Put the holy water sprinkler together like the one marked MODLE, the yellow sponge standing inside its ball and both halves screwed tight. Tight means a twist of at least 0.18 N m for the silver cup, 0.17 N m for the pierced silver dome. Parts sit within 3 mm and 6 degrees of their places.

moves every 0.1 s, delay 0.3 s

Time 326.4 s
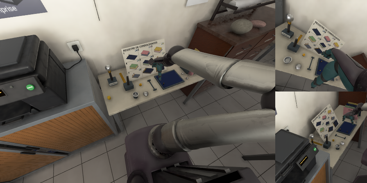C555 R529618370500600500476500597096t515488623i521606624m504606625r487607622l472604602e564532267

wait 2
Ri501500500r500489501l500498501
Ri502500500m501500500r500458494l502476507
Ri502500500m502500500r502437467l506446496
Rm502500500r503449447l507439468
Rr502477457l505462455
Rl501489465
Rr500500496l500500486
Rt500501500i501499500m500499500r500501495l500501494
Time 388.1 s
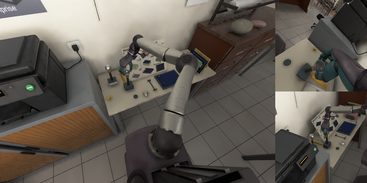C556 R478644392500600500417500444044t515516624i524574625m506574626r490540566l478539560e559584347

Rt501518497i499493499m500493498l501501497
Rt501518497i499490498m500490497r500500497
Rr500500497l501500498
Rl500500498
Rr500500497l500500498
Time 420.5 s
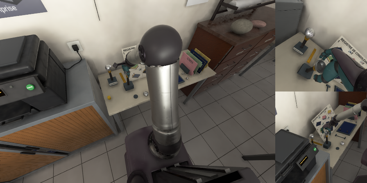C555 R477642393502600499449501586062t515508625i524585625m507586626r490540566l478539559e517534307

R501497500500440502500
R502497499500438502500
R502498499500438501500
R503498499500439501500
R503499499499446500500
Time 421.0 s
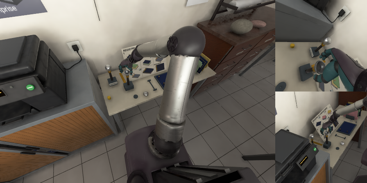C555 R476641393501600501402501522062t515508625i524585625m507586626r490540566l478539559e535543323

R503499499499457500500
R502499499499473500500
hold
hold
hold
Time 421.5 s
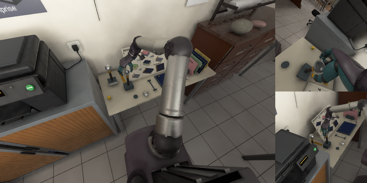C556 R478644392500600501415500447062t515508625i524585625m507586626r490540566l478539559e539560337

Rt500503500i500496500m500496500
Rt500505500i500495500m500495500
Ri500495500m500495500
Rt500504500i500495500m500495500
Rt500504500i500495500m500495500
Rt500504500i500495500m500494500
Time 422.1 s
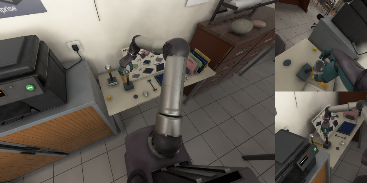C555 R477641393500600500415500447055t515511625i524581625m507582626r490540566l478539559e535558337

Rt500504500i500495500m500494500
Rt500504500i500495500m500494500
Rt500499500i500495500m500500499
Rt500504499i500499500m500498499
Rt501514498i499496499m499494498r500500498l501500499
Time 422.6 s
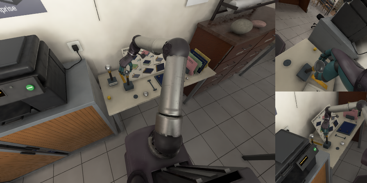C555 R477641393500600500415500447044t515515625i524574625m507575626r490540566l478539559e535558337

Rt501523496i499493498m499490497r500500497l501500497
Rt501524495i499490498m499488497
Rt502524495i499489498m500487497r500500497l501500497
Ri499489498r500500497
Rm500487496l500500498
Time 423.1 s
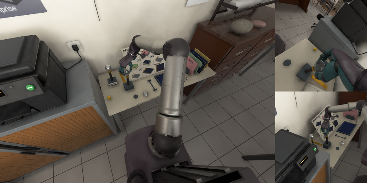C555 R477641393500600500415500447041t515517624i524573625m506574625r490540564l479539557e535558337

Rt501518497i499492499m500489497r500500497l500500498
Rt501516497i499493499m500490497l500500498
Rr500501497l500501498
Rl500501498
hold
